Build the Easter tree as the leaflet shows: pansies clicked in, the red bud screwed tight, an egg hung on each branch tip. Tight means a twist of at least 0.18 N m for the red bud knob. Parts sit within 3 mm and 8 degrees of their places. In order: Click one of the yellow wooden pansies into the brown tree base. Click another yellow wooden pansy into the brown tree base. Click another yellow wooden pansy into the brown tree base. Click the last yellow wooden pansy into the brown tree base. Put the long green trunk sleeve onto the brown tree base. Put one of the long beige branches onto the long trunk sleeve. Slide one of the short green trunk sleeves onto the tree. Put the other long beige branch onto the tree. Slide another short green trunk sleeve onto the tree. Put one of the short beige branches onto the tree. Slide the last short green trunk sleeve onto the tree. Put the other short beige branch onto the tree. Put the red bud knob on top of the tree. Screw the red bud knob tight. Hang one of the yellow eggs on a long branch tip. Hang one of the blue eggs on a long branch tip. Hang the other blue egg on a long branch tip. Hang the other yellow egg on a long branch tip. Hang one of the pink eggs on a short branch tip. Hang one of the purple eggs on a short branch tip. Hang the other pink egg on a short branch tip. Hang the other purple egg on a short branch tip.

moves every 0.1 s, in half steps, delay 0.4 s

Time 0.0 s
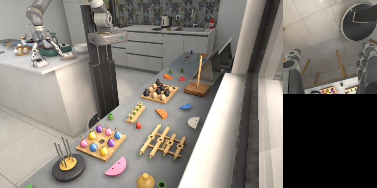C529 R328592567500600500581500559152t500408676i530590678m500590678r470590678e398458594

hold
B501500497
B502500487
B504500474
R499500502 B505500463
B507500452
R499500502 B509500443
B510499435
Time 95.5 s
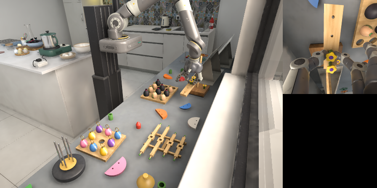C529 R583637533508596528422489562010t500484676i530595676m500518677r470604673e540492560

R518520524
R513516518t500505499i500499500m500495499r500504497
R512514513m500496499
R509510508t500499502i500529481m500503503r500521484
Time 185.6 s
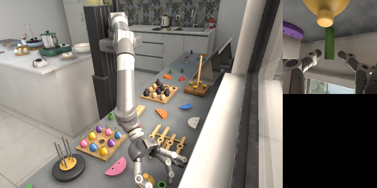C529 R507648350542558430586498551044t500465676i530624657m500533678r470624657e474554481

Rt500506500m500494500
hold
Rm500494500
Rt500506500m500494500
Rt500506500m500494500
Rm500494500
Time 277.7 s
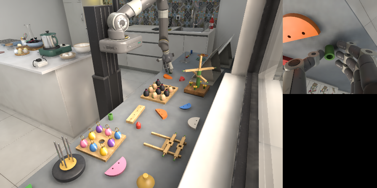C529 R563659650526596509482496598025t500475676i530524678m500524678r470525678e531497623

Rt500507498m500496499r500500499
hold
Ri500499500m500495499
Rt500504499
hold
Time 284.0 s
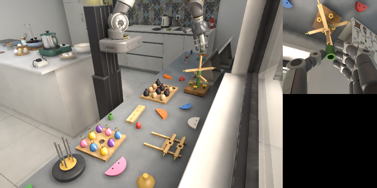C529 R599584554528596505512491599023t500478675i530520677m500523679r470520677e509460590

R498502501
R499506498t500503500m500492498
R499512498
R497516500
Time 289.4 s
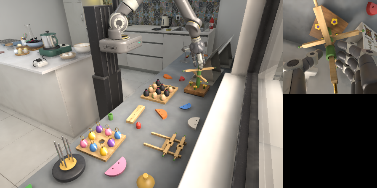C529 R598614554528596505513491599040t500467676i530530678m500531678r470530678e526472586

R487494502
R475490503
R465486506
R455480506
R444478499500502500500
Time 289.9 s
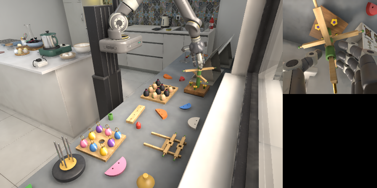C529 R597613554528596505513491599041t500467676i530531678m500531678r470530678e525471586

R441480477501506502500
R440484452500510503500
R442492431499512506500
R447498422498514507500
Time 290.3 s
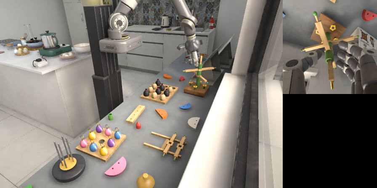C529 R586609555528596504514491599041t500467676i530531678m500531678r470530678e517465586

R451498417498516507500
R452498414498516507500
R453500413499520506500
R456504413499526506500
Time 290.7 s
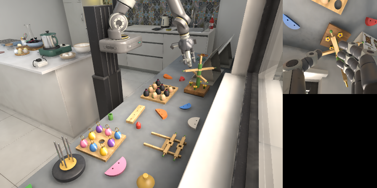C529 R575607542526597501522493597041t500467676i530531678m500531678r470530678e513461581

R463512416499532506500
R471518420501534504500
R477522425502536503500
R483524433502536503500
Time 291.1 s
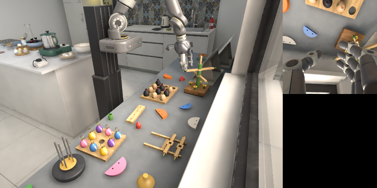C529 R564607523522598497537494593041t500467676i530531678m500531678r470530678e514462575

R487526438501536502500
R488526439501536502500
R485528439501536502500
R487528438501536502500
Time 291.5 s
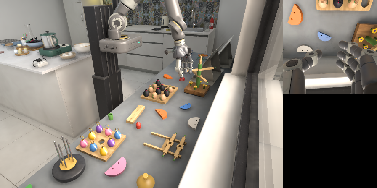C529 R558612505517598493564494577041t500467676i530531678m500531678r470530678e521468569

R488526439501536502500
R488524439501534502500
R485524439501534502500
R486524441504536502500
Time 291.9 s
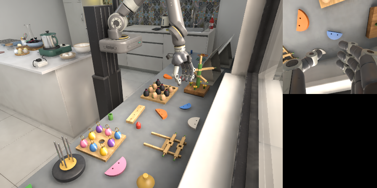C529 R555618493514599491581494559041t500467676i530531678m500531678r470530678e529476563

R488524439503536500500
R488526439501536502500
R485526439501536502500
R485526436503536500500
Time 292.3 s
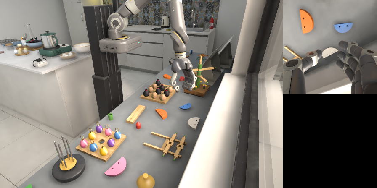C529 R551624478509599490595494531041t500467676i530531678m500531678r470530678e534485555

R482528429503536500500
R479532424503534500500
R473534423503534500500
R470534423504534499500
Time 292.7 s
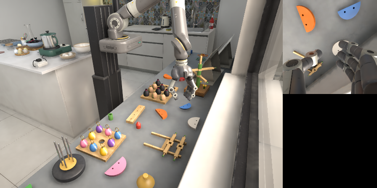C529 R549629466506599490600495507041t500467676i530531678m500531678r470530678e538495547

R469532424503532498500
R469532428503530498500
R474530437503526498500
R477528445502524499500
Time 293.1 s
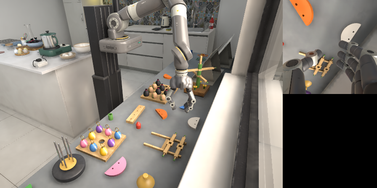C529 R543637449502600492598496480041t500467676i530531678m500531678r470530678e538508533

R480528453502520499500
R483532460500516497500
R487534472499510498500
R493534483
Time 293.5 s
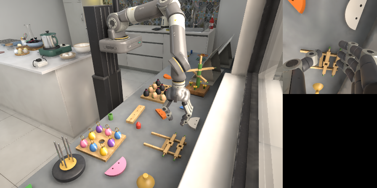C529 R536644435502600495592496460041t500467676i530531678m500531678r470530678e534519520

R497530492
R498526497500500500500
R498516497
R499510498
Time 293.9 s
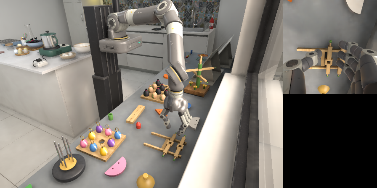C529 R533651428502600495588496453041t500467676i530531678m500531678r470530678e531527513

R502504499
hold
R500500500
hold
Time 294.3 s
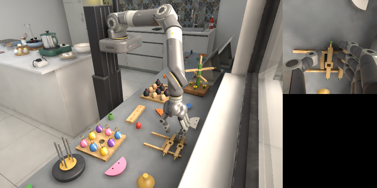C529 R533655427502600495588496453041t500467676i530531678m500531678r470530678e530530512

Rt500504500i500496500m500496500r500496500
R501502502499502498500t500505500i500495500m500495500r500495500
R501504502499506498500i500495500m500495500
R500504500t500505500i500495500m500495500r500495500
R500504500t500501500i500499500m500499500r500500501
R500506500t500504499i500498499m500498499r500498499
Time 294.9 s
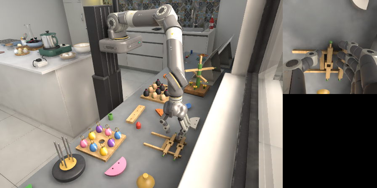C529 R533655427502600495588496453038t500468676i530529678m500530678r470529678e530530512

R500510500t500503500i500498500m500498500r500498500
R500512500t500504499
R501512502t500507498i500496499m500496499r500496499
R500510503t500499500i500501500m500501500r500501500
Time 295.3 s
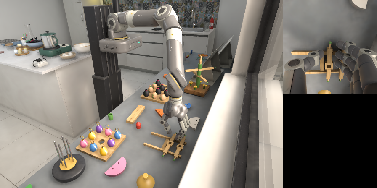C529 R533656427502600494587495450029t500473676i530525678m500525678r470525678e530531512

R500510500t500502500i500498500m500498500r500498500
R499510498t500498502i500501501m500501501r500501501
R500508497
R502506499t500498501
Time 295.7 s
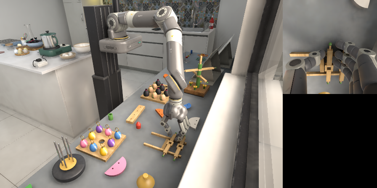C529 R533659427502600495587495450021t500477675i530522678m500522678r470522678e530533512

Rt500499500
R498502501
hold
hold
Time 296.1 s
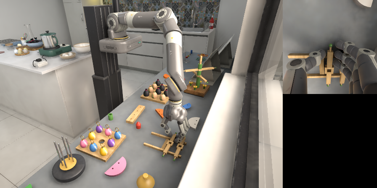C529 R533661427502600494587495450023t500476676i530523678m500523678r470523678e530534511

R500500500
Rt500504500i500495500m500495500r500495500
Rt500505500
Ri500494500m500494500r500494500
Rt500505500i500494500m500494500r500494500
Rt500505500i500494500m500494500r500494500
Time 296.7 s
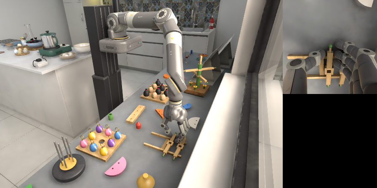C529 R533661427502600494587495450024t500476676i530523678m500523678r470523678e530534511

Rt500501500i500494500m500499500r500494500
Rt500500499i500494499r500500499
Rt500503499i500499499m500497499r500498499
Rt500507497i500499498m500495498r500497498
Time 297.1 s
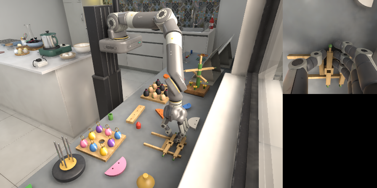C529 R533661427502600494587495450013t500480676i530515678m500517679r470516679e530534511

Rt500511497i500498499m500493498r500494498
Rt500511496i500496499r500494498
hold
R500498500i500495498
